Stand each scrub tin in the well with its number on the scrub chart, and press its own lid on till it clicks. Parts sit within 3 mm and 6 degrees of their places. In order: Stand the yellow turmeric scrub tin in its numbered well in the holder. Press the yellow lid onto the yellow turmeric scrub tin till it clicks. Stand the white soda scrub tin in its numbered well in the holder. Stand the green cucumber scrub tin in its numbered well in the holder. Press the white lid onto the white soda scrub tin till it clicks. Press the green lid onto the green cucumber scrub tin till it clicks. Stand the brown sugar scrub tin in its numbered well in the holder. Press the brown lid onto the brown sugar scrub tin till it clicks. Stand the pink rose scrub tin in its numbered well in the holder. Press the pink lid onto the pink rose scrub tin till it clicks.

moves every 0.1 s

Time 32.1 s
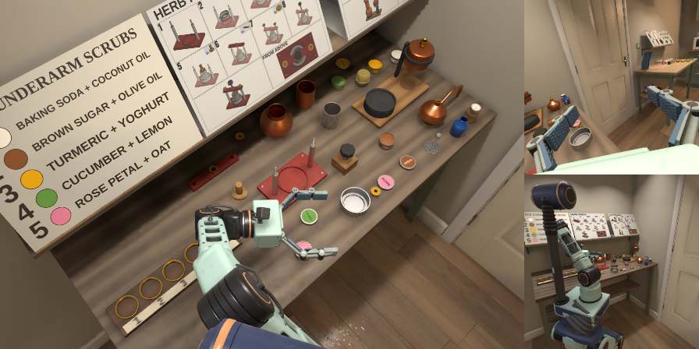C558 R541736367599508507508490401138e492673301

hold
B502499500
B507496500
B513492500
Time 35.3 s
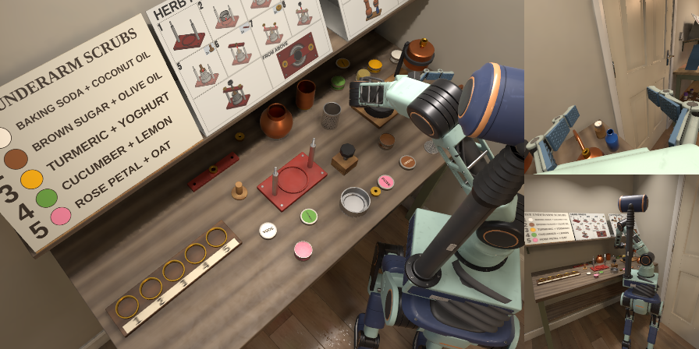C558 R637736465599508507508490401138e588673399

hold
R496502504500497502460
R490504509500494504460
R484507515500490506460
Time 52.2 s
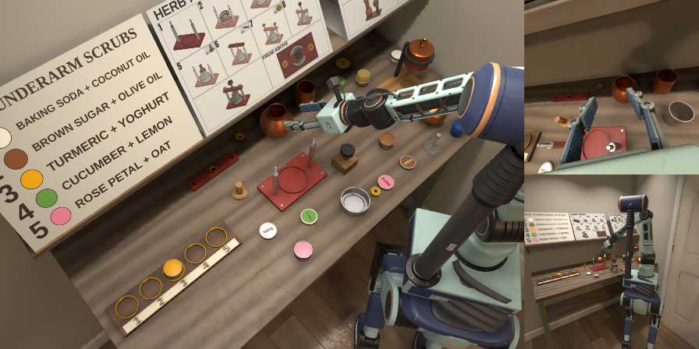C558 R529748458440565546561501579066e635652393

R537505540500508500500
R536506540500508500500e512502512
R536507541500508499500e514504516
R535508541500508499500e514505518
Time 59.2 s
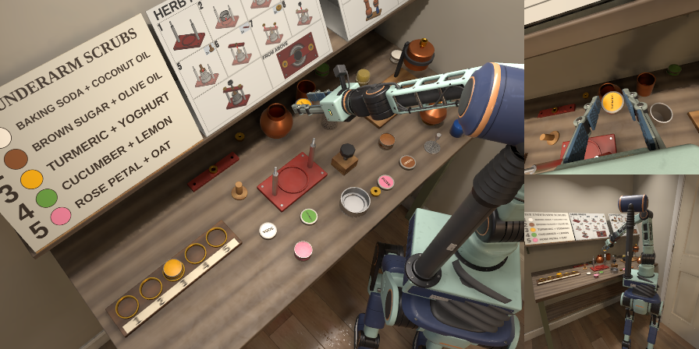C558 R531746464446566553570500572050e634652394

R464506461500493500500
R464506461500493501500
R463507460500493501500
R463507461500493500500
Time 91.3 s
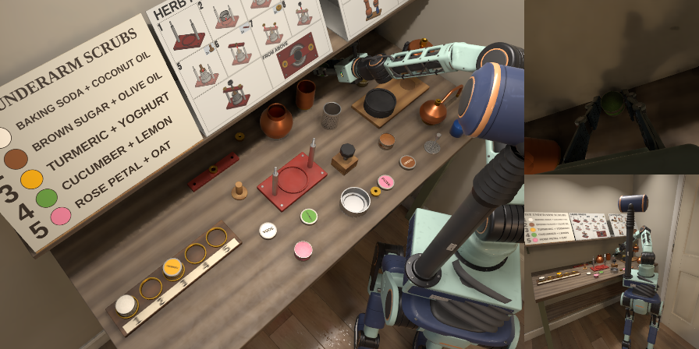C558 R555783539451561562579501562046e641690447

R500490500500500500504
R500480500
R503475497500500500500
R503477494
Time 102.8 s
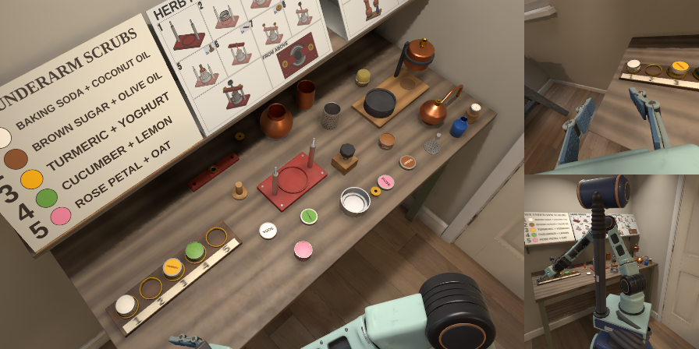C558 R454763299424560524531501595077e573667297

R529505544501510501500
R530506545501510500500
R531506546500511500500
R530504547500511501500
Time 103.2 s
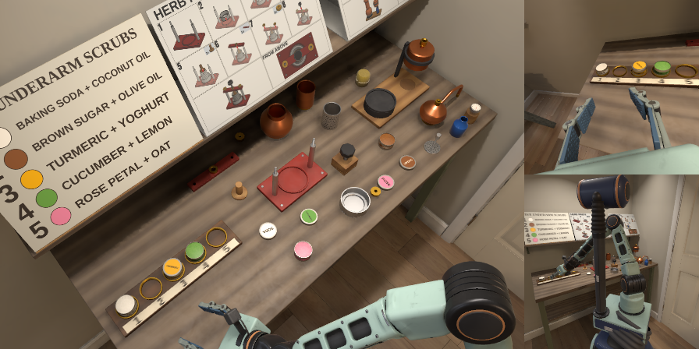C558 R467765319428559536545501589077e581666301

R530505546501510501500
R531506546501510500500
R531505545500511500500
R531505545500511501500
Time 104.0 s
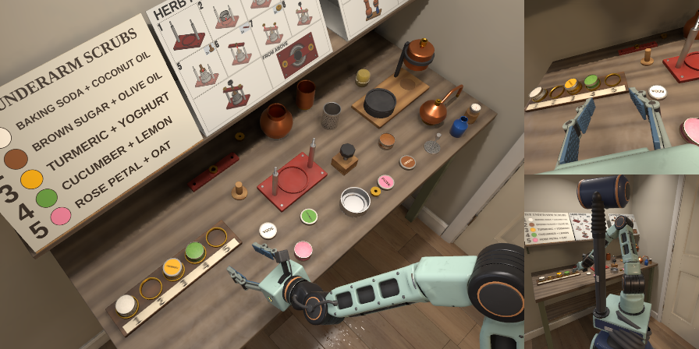C558 R494770360442557558571500571077e594667309

R530505544501510501500
R530505544501510501500
R527504540501510500500
R521503532501508500500
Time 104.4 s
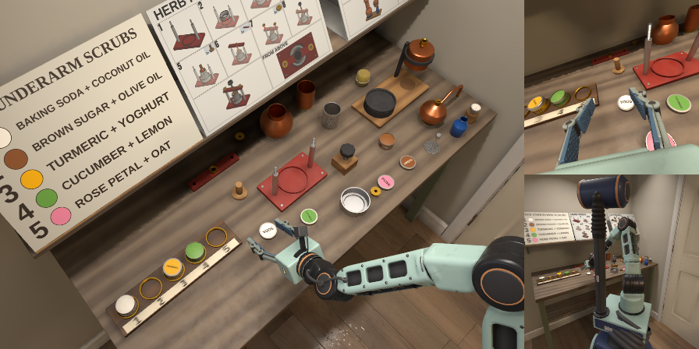C558 R507772378450556566580500560077e598669314

R514502521500505500500
R509501512500503500500
R504500505
hold
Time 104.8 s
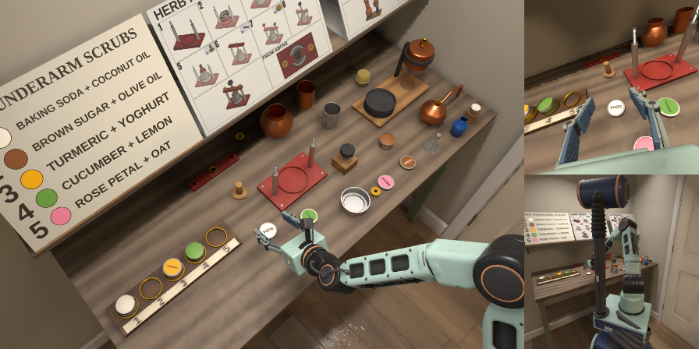C558 R510772383452556568582500557077e599670315

hold
hold
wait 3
R498507503
R496516505
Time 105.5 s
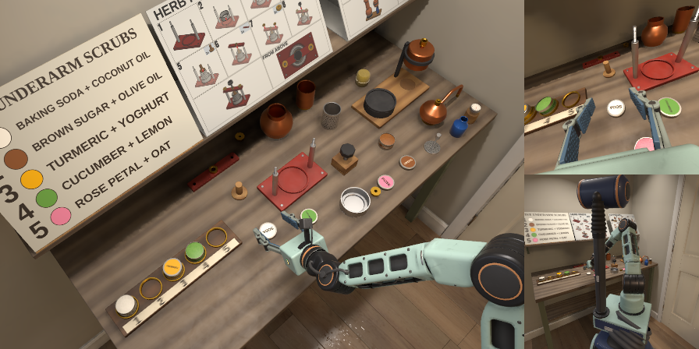C558 R509774383453556568582500557077e599671316

R495525506
R495527505
R497522503
R499515501500501500464
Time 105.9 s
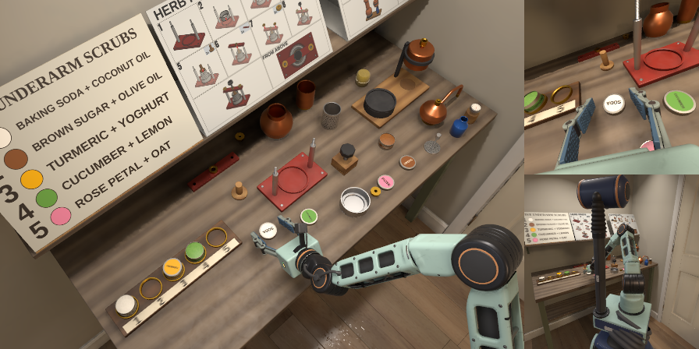C558 R508785385453556568582500557077e596680324

R500507500
hold
hold
hold
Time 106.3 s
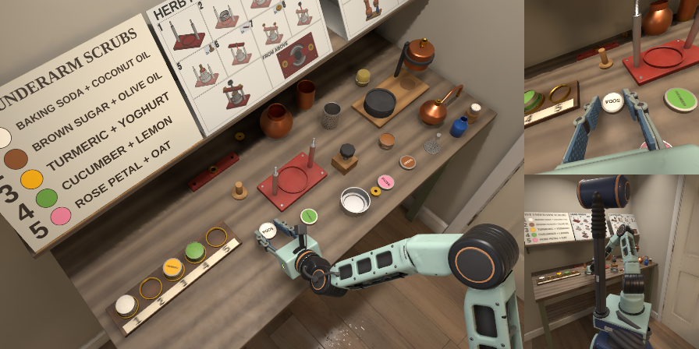C558 R508786385453556568583500556051e595681325

R500501500
hold
hold
R500499500
R500494500
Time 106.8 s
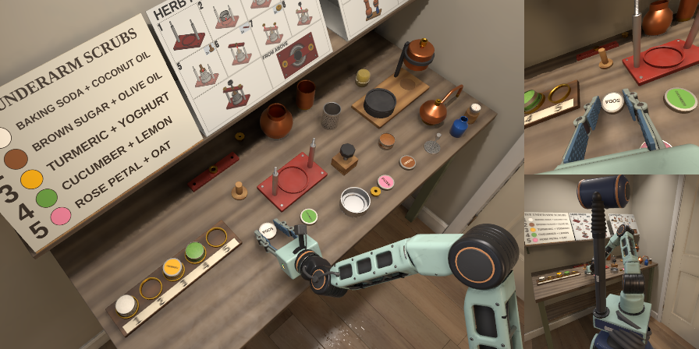C558 R508786385453556568583500556050e595681325

R499487500
R497478499
R495474497
R494477496
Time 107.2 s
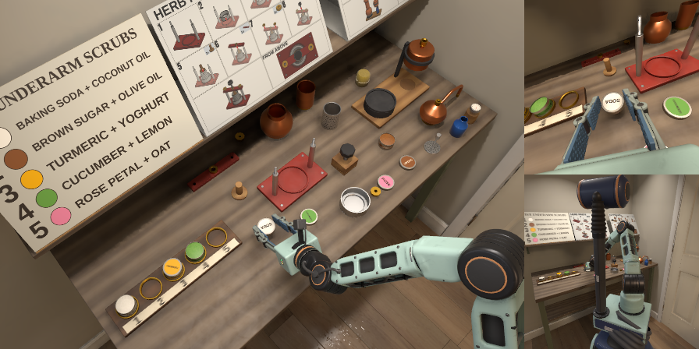C558 R506776384453556568583500556050e596675320

R493484496
R495493498
hold
hold
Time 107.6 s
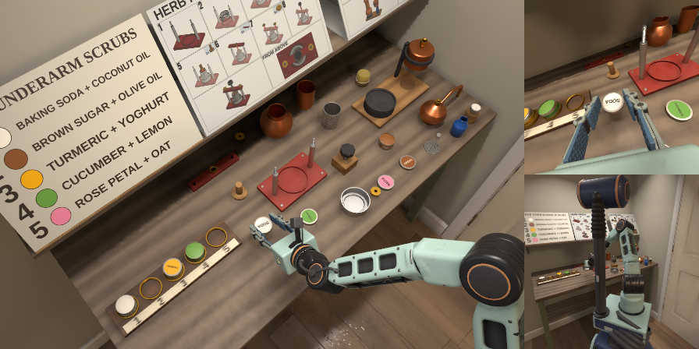C558 R505773384453556568583500556050e595672316

hold
R492499494500498500500e500503503
R481498488500496500500e495503502
R469497482500495500500
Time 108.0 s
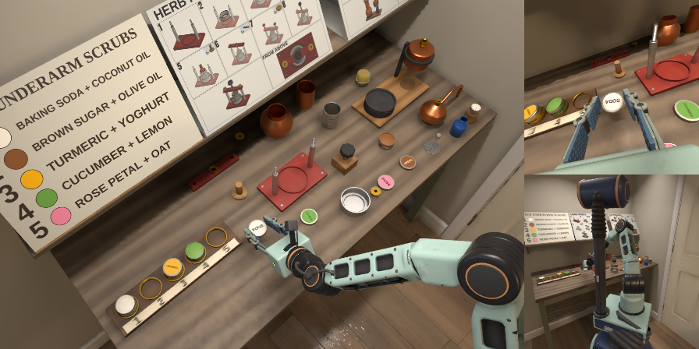C558 R499773380451556567580500559050e594673317

R459497475500493500500
R455496472501492500500
R453495472500491500500
R454495473500491501500
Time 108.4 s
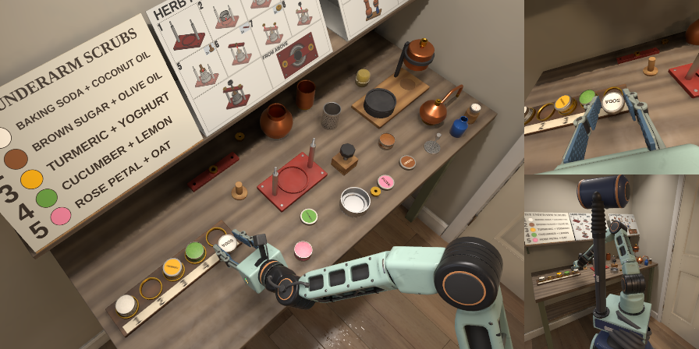C558 R479771368443556560573500569050e585675316

R454494472500492501500
R454494472500492500500
R454493472500492500500
R454493472500491501500
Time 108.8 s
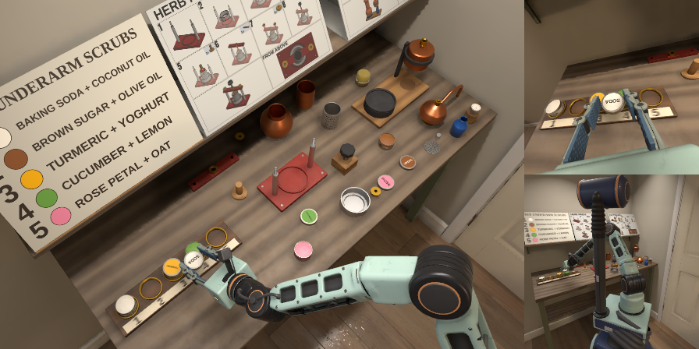C558 R458768356436556553564500577050e574677313

R454494471500491501500
R454495472500492500500
R453496471500492500500
R453499472500492500500e475517495
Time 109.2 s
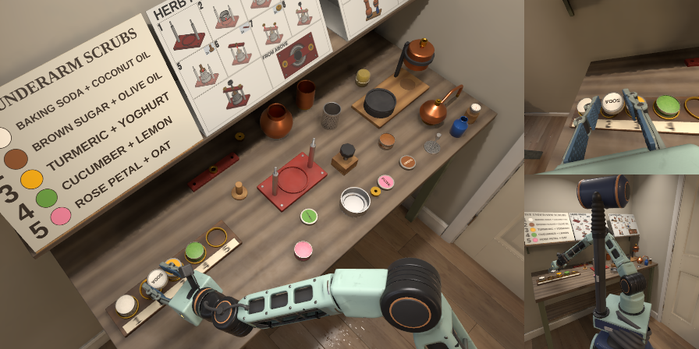C558 R438766343430556544554500584050e563682309

R455502473500491501500
R460503476500492501500
R468503481501494501500
R479502488500496501500
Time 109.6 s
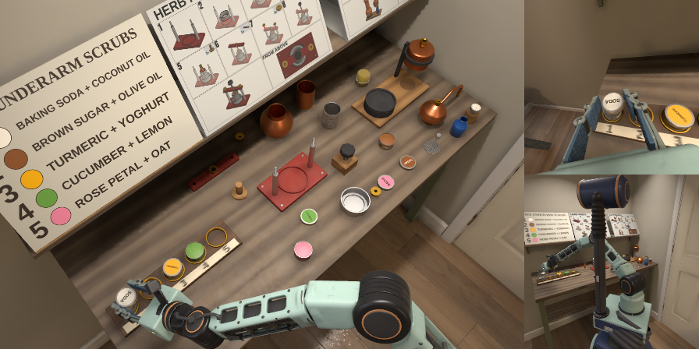C558 R421768333426556537545500590050e552690306

R489502494
R495501498500499500500
hold
hold
hold
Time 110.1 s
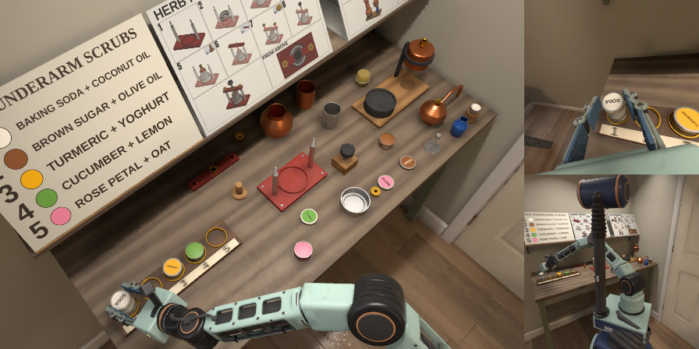C558 R419768332425556536543500590050e550692306

hold
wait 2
R500505501499500498500
R499509502498500495500
R498512501497500495500
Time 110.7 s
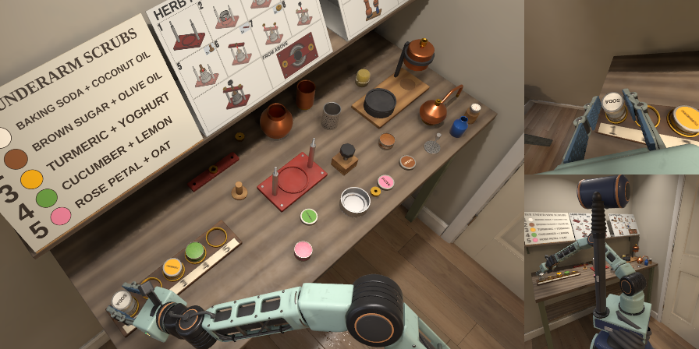C558 R419770333427559535543500590050e549693305

R498514500498500496500
R499512500
R500507500
R502503500
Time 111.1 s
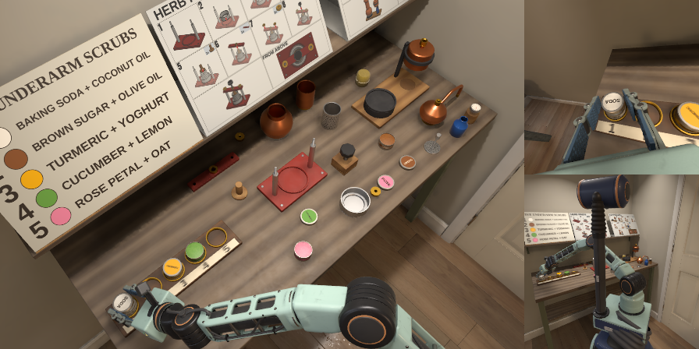C558 R419775333429562534543500590050e547695305

R503502500
R503500499
R502500499500500501500
R502501500501500503500
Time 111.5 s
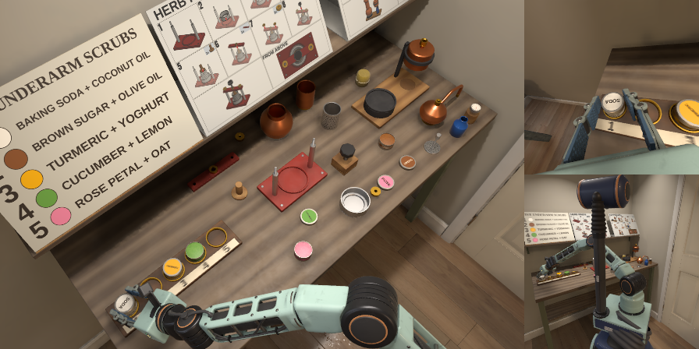C558 R420775333429561534543500590050e548695305

R501503500502500504500
R501504500502500504500
R500505500501500503500
R499505500501500502500
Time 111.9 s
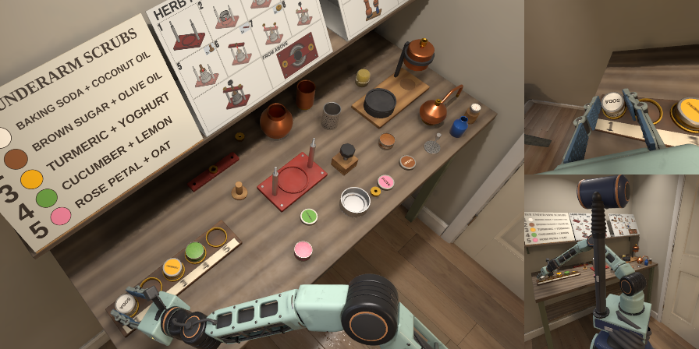C558 R420777333425556535543500590050e548696307

R499506500
hold
R500503500
R500499500
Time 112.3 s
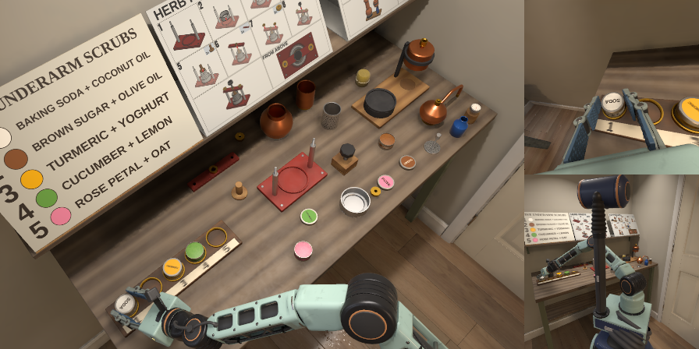C558 R420777333425555536543500590050e548696308

R500494500
R500493500
hold
hold
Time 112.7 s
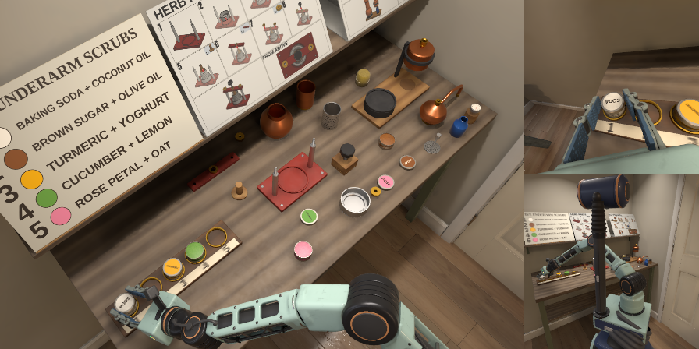C558 R420775333425556536543500590050e549695307

hold
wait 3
R500503500
R500507500500500500514
R500505500500500500508
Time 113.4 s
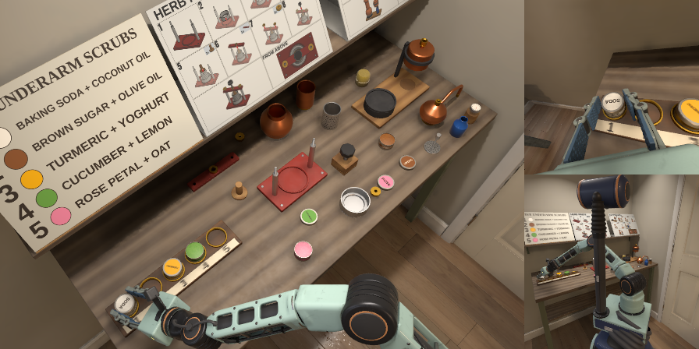C558 R420777333425555536543500590052e548696307

R500502500
hold
hold
hold
R500490500
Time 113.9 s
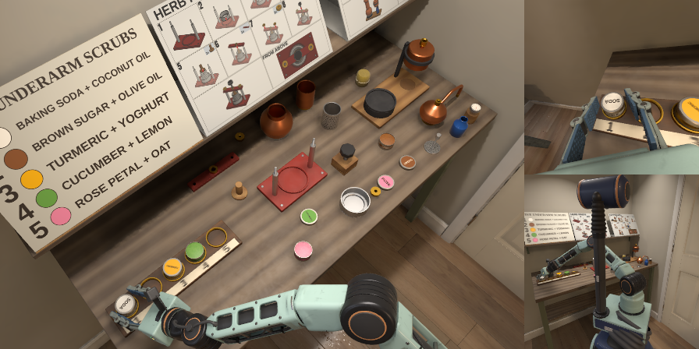C558 R420777333425555536543500590059e548696307

R502479500
R510468504500502500500
R520464511500503500518
R533470518500505500500
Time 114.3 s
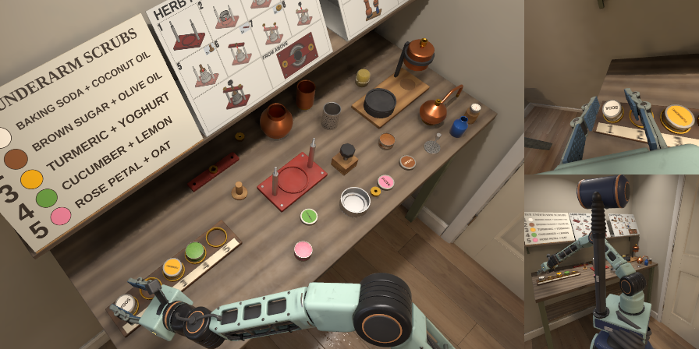C558 R424765335425555538545500589059e554687305

R543481522500506499500
R547491524499507499500
R547496525499507499500
R547500525500507499500
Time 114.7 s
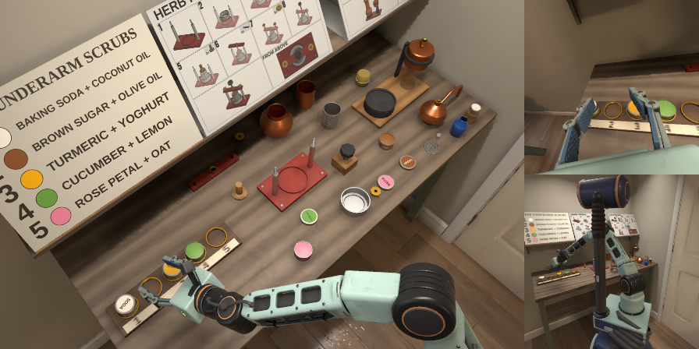C558 R444759345430556544554501584076e567676305

R548501526500508500500
R548502526500508500500
R548504526500507499500
R549505524499507499500
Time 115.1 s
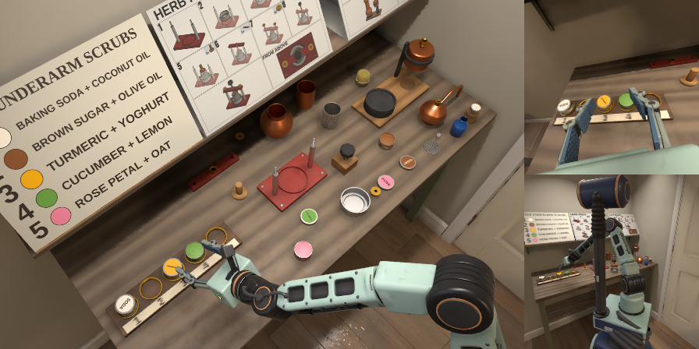C558 R465760356435556552563500578076e579669306

R548506523499508499500
R547507524500508499500
R547509525500507500500
R547509524500507500500
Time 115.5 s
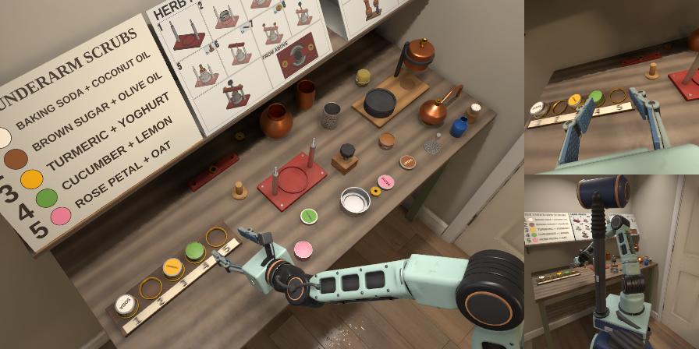C558 R486763366441556558571501571076e590666307

R547509524500508499500
R547509524500508499500
R546510524500507500500
R546510524500507500500
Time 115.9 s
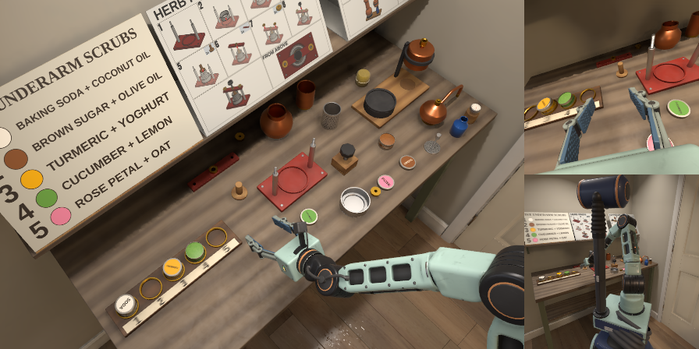C558 R507767377448556564578500562076e599665308

R547510525499508499500
R547509525499508499500
R546508524500507500500
R541507520500506500500
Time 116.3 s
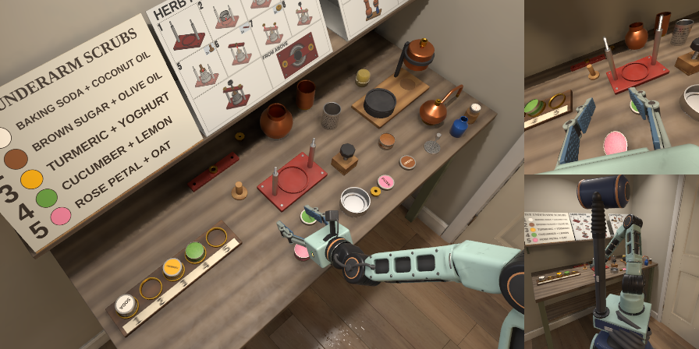C558 R528771388456557569585501553076e608666310

R532505516500505500500
R521503511500504499500
R513502507
R505501503500501500500
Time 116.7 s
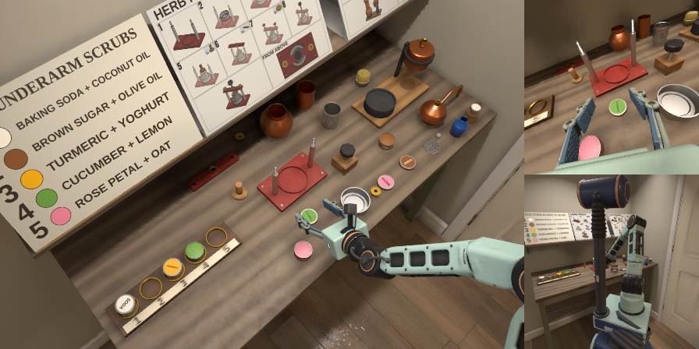C558 R538772393460557571587500549076e613666311

hold
R500500500
hold
hold
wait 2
